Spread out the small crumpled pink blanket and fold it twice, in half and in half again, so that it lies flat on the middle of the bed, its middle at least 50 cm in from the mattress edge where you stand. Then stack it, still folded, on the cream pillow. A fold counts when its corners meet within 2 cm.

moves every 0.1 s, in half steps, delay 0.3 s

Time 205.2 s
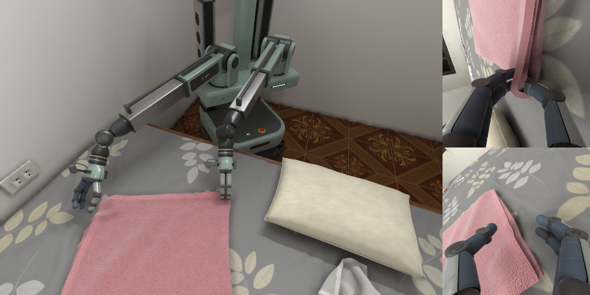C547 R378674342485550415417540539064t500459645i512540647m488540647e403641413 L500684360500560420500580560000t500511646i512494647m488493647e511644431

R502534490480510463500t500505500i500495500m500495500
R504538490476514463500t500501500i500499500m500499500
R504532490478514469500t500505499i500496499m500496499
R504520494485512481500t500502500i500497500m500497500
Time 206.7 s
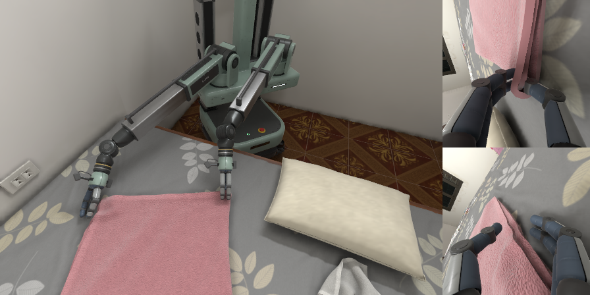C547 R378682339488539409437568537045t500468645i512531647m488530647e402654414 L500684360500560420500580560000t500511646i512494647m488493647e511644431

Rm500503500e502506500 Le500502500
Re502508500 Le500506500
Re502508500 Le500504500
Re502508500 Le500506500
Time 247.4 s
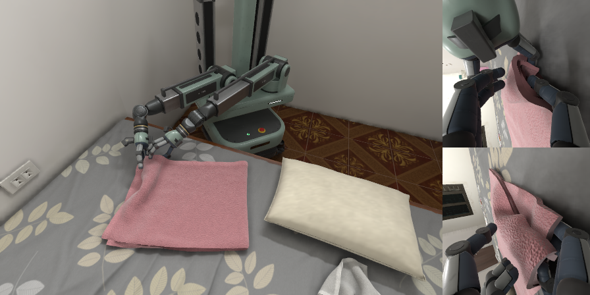C547 R415681390515547413492588547065t500459646i512541647m488541647e425652460 L425678403428541444532591525036t500527646i512474647m488474647e485653455

hold
Ri500499499
Rm500499499
hold
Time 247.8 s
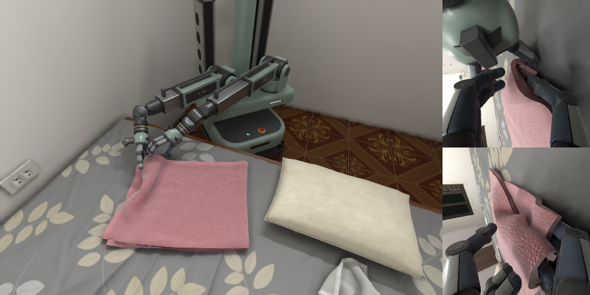C547 R415681390515547413492588546064t500459646i512540647m488540647e425652460 L424678404428541444532591525036t500527646i512474647m488474647e485653457

Rt500494500i500507500m500506500 Lt500499500i500501500m500501500
Rt500484499i500517500m500517500 L502500494
Ri500517500m500518500 L502504490t500495500i500505500m500505500
R502498498i500518499m500518499 L501506486t500495500i500505500m500505500
R502498498t500496500i500516498m500517498 L503506488t500495500i500505500m500505500
R502496498i500516498m500517498 L504506492t500495500i500505500m500505500
R502496498i500516498m500517498 L504504496t500495500i500505500m500505500
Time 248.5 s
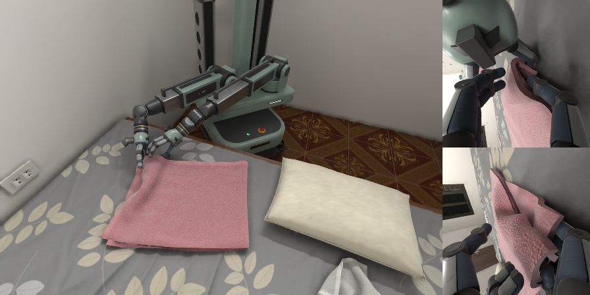C547 R416680389515547413492588546081t500447645i512546647m488546647e425652459 L424678404428541444532591525034t500526646i512475647m488475647e485653457

R502496496i500516498m500516498 L504504500t500495500i500505500m500505500
R502496496i500515498m500515497 Lt500495500i500505500m500505500
R502496496m500514497 L504502502t500495500i500505500m500505500
R502496498 L504502502t500495500i500505500m500505500
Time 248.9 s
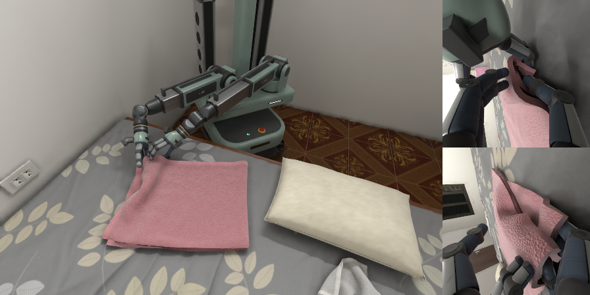C547 R416679389515546413492589546093t500443645i512553647m488553647e425651459 L425680402428541444532591525020t500519646i512482647m488482647e485655455

R502496498 Lt500495500i500505500m500505500
R502494498m500509498 Lt500495500i500506500m500506500
R502494496i500507498m500507498 L502500500t500494500i500506500m500506500
R502492496i500505498m500505499 L502498500498500502500t500494499i500506499m500507499
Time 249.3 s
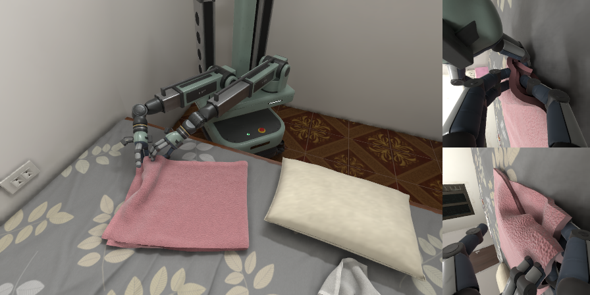C547 R416677388515546413492589546098t500443645i512558647m488559646e425650458 L425680402428541444532591525011t500514646i512487647m488486647e486655455

Ri500502498m500502499 L506488500494502508500t500498499i500507499m500509498
Ri500500499m500499500 L510474496489502515500i500507499m500505498
R500496500i500496501m500497501 L516458491483502523500i500507499
Ri500493502m500495501 L519446483481502525500t500496499i500503499m500505498
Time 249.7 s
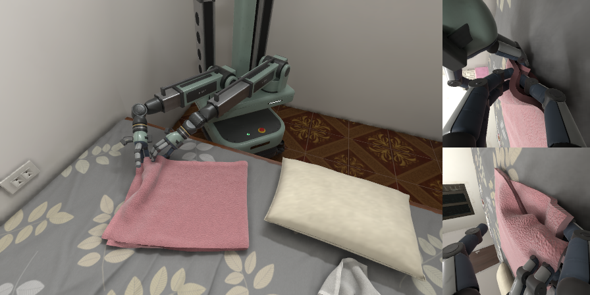C547 R416676387516547413492588546103t500443645i512563645m488564645e425649457 L425681402428540444532592525005t500511647i512491648m488488649e486656456

Ri500493502m500493502 L523440477481502527500t500486494i500510495m500513495
Rm500494501 L521438475481502525500t500476487i500517490m500521490
L521444475483502523500t500470482i500523486m500527486
L517450479485502521500
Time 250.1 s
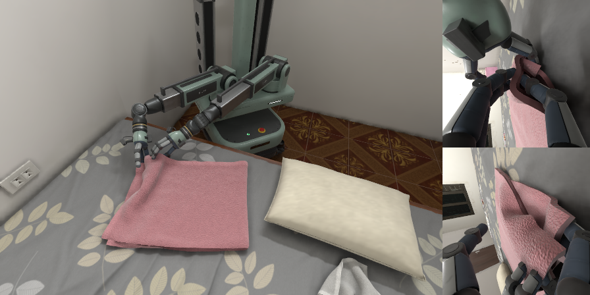C547 R416676387516547413492588546100t500443645i512560646m488561646e425649457 L428673401423525442520597515005t500513647i512494648m488489648e491657455

Ri500499500 L511466487489502515500
L506482494i500521488
hold
hold
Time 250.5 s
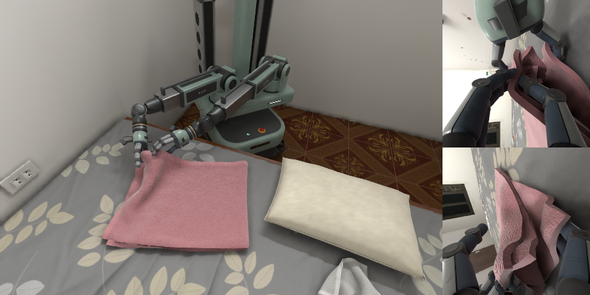C547 R416676387516547413492588546096t500443645i512556647m488556646e425649457 L430665397420511441509599507001t500510645i512495647m488489648e495657453

hold
hold
hold
hold
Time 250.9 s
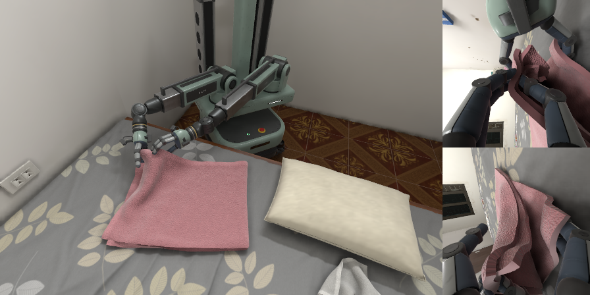C547 R416676387516547413492588546096t500443645i512556647m488556646e425649457 L431663396419507441506600504001t500510645i512495647m488489648e495658452

hold
L490500508
L481506517
L475520521502500496500
L475534521506500492500
L477542519509500488500
L481544519511500483500
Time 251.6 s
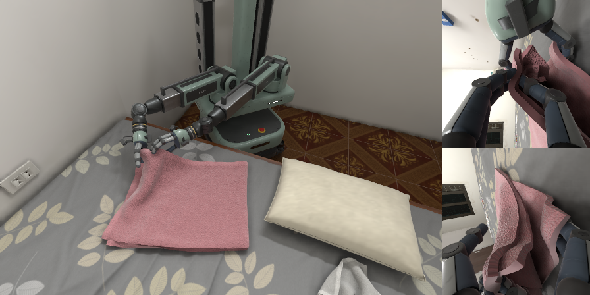C547 R416676387516547413492588546096t500443645i512556647m488556646e425649457 L429663397419507441506600504001t500510645i512495647m488489648e494658453

L483544517513500481500
L485542515515500479500
L488538509517500477500
L494532504517500477500m500526487
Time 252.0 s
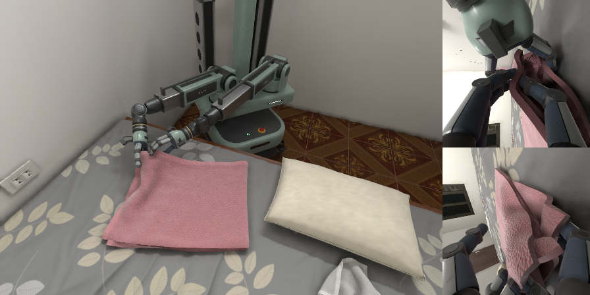C547 R416676387516547413492588546096t500443645i512556647m488556646e425649457 L425671401420516442513599509001t500510645i512495647m488489648e489660456

L498522502
Rm500499500
L502504500504500496500
L502500500502500498500
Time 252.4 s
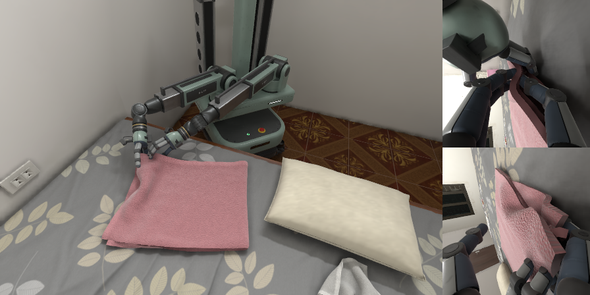C547 R416676387516547413492588546096t500443645i512556647m488556646e425649457 L423678403423531444526595518001t500510645i512495647m488490648e486658455

Rm500497501
hold
L500498502t500474485i500519489m500523488
L498494502t500486493i500508495m500513494
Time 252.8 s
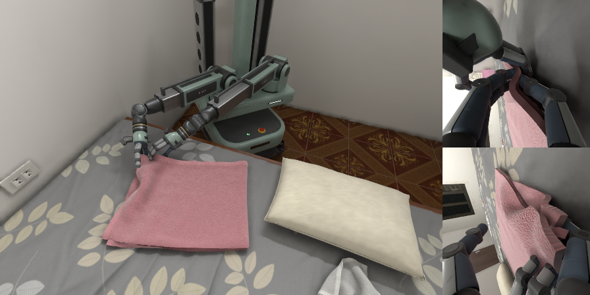C547 R416676387516546413492589546096t500443645i512556647m488557647e425649458 L423679403424534445528594520001t500510645i512495647m488490648e486657455

Rm500497500 L498492502t500499499i500496499m500501498
L498490500t500504500i500492500m500497499
L498488498t500508500i500489500m500494499
L498488498t500508500i500490500m500494499
Rm500501500 L498488500t500509500i500492500m500492499
Lt500504500i500496500m500496500
